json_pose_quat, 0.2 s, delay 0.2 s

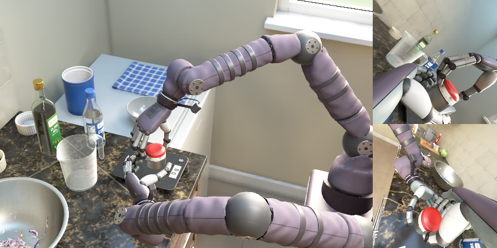R 653 46 1065, 0 0 -100, 56 83 0, 54, tips 15 7 140, 22 78 141, 4 76 141, -12 69 136, -27 72 121. L 655 56 1030, -13 -99 0, -99 13 0, 83, tips 15 7 140, 21 -91 141, 4 -92 141, -12 -92 136, -27 -95 121. Camera 264 1019 2008, 23 -75 -63, -95 -31 3
{"right": {"position": [0.653, 0.046, 1.065], "rotation": [0.000, 0.292, 0.956, -0.001], "gripper": 0.054, "thumb": [0.015, 0.007, 0.140], "index": [0.022, 0.078, 0.141], "middle": [0.004, 0.076, 0.141], "ring": [-0.012, 0.069, 0.136], "little": [-0.027, 0.072, 0.121]}, "left": {"position": [0.655, 0.056, 1.030], "rotation": [0.533, 0.466, -0.532, 0.465], "gripper": 0.083, "thumb": [0.015, 0.007, 0.140], "index": [0.021, -0.091, 0.141], "middle": [0.004, -0.092, 0.141], "ring": [-0.012, -0.092, 0.136], "little": [-0.027, -0.095, 0.121]}}

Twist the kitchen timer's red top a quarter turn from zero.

{"right": {"rotation": [0.001, 0.292, 0.956, -0.001], "gripper": 0.039, "thumb": [0.016, 0.026, 0.138], "index": [0.021, 0.063, 0.138], "middle": [0.004, 0.068, 0.139]}, "left": {"position": [0.654, 0.050, 1.030], "rotation": [0.532, 0.466, -0.532, 0.466], "gripper": 0.084, "ring": [-0.013, -0.092, 0.136]}}
